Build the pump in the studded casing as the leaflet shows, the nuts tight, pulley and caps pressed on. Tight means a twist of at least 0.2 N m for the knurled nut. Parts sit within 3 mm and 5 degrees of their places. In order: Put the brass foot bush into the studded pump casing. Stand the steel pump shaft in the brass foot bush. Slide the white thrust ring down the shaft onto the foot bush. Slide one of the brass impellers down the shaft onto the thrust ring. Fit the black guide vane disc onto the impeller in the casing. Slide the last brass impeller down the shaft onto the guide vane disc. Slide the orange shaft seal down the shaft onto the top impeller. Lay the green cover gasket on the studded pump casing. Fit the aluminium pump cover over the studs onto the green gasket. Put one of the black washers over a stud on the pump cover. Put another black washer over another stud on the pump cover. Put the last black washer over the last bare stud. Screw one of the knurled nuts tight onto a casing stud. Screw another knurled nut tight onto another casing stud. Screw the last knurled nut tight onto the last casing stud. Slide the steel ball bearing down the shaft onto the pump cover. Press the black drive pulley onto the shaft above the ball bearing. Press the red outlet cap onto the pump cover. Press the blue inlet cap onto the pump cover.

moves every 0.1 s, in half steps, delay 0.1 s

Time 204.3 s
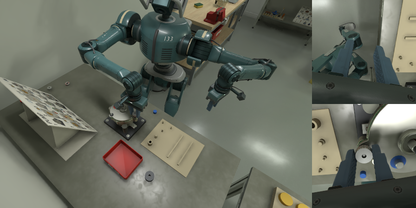C551 R485663363500600500424500565025e431614413 L578653370500600500423500436032e640620407

R501504498499616498500
R501504498498618499500
R501504498498618501500
R501504498500618500500
R501504498499616498500
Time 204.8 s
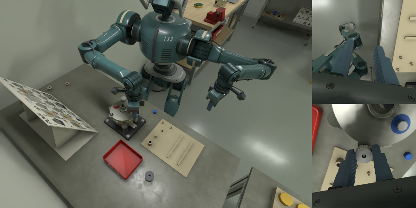C551 R485663363499600500518500598025e431614413 L578653370500600500423500436032e640620407

R501504498498616499500
R501504498498618499500
R501504498498616501500
R499504498500618500500
R499504498499618498500
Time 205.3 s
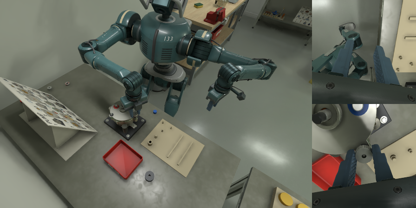C551 R486663363500600500594500534025e430614413 L578653370500600500423500436032e640620407

R499504498498618499500
R499504498500618500500
R499504498500616500500
R499504498500616500500
R499504498500618500500
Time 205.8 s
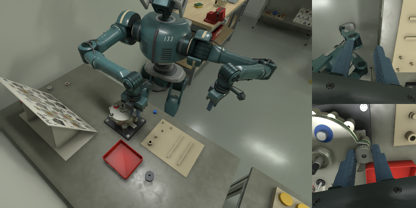C551 R486663363500600500577500436025e430614413 L578653370500600500423500436032e640620407

R499504498500618500500e499510498
R499504498500618500500
R499504498500618500500
R499506498498610501510
R499506498498570501509
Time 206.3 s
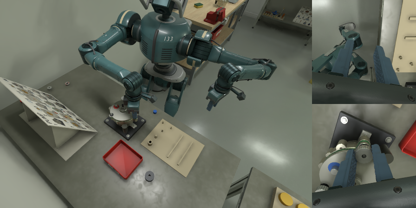C551 R486664363500600500484500401030e431615413 L578653370500600500423500436032e640620407

R500502500500530500500
hold
hold
R500500500
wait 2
R500500500500452500500
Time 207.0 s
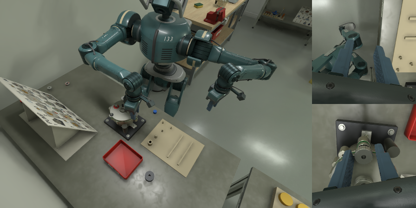C551 R486664363499600500471500404034e431615413 L578653370500600500423500436032e640620407

R500500500500404500500
R500500500500384500500
R500500500500384500500
R500500500500382500500
R500500500500382500500
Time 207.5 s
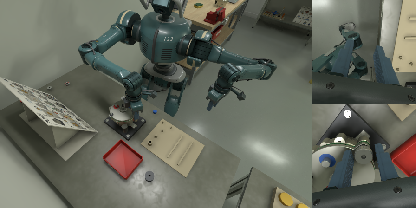C551 R486664363500600500544500410034e430615413 L578653370500600500423500436032e640620407

R500500500500382500500
R500500500501382502500
R500502500501384502500
R500500500500382500500
R500500500500384500500
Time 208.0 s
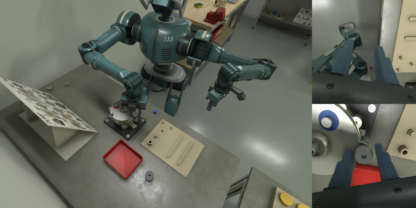C551 R486664363499600500600501506034e430615413 L578653370500600500423500436032e640620407

R500500500500384500500
R500500500500384500500
R500500500500384500500
R500500500500382500500
R500500500500382500500
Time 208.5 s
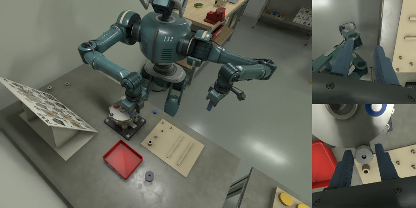C551 R486664363500600500544500590034e430614413 L578653370500600500423500436032e640620407

R500500500501382502500
R500500500501384502500
R500500500500384500500
R500500500502384499500
R500500500500382500500
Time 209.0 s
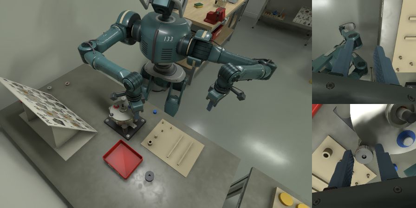C551 R486664363500600500452500588034e430614413 L578653370500600500423500436032e640620407

R500500500501382502500
R500500500501384502500
R500500500500382500500
R500500500500382500500
R500500500500390500466
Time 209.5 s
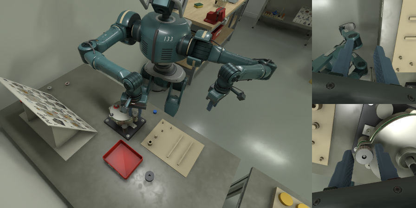C551 R486664363500600500400500500034e430614413 L578653370500600500423500436032e640620407

R500500500501430502500
hold
hold
R500500500500500500500
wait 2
R500500500500548500500
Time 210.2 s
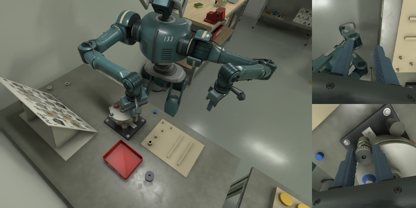C551 R486664363500600500413500450026e430614413 L578653370500600500423500436032e640620407

R500500500500594500500
R500500500500616500500
R500500500500616500500
R500500500500616500500
R500500500499618498500
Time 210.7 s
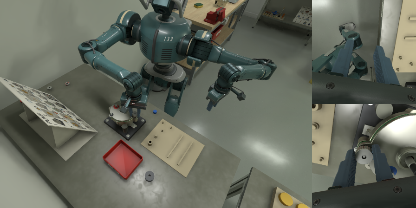C551 R486664363500600500405500532026e430614413 L578653370500600500423500436032e640620407

R500500500499618498500
R500500500500620500500
R500500500498620501500
R500500500498618501500
R500500500499618498500
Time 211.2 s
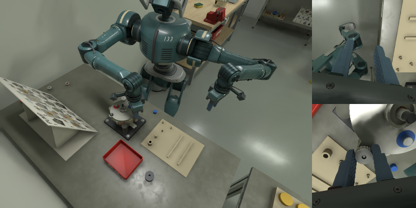C551 R485664363500600500472500596026e430614413 L578653370500600500423500436032e640620407

R500500500498616499500
R500500500498618501500
R500500500500616500500e499508498
R499500498500616500500
R499500498500618500500
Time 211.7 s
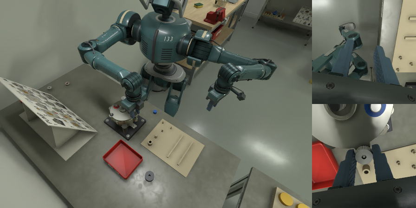C551 R485664363500600500577500564026e430615413 L578653370500600500423500436032e640619407

R499500498498620501500
R499502498498618501500
R499502498500618500500
R499502498500616500500
R499502498500618500500
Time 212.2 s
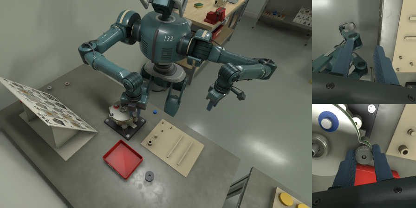C551 R486664363500600500593500463026e430615413 L578653370500600500423500436032e640619407

R499502498500618500500
R499502498498618501500
R499502498498618501500
R499502498498618501500
R499502498499610498510
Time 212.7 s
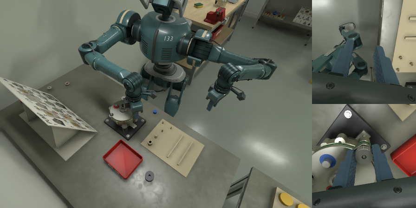C551 R486664363500600500524500403026e431615413 L578653370500600500423500436032e640619407

R499502498499570498508
R500500500500528500500
hold
hold
hold
